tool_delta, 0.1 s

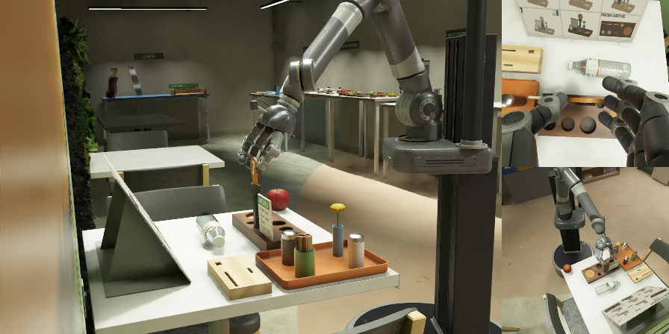R 7 263 1463, -50 85 -18, -34 0 94, 54, tips 0 -39 176, 30 33 178, 0 38 178, -30 33 178. Base. Camera 1214, -1 18 98, 100 3 0

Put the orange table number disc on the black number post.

R492499511500500500485t500505499i500501500m500494499r500501500 B500500500
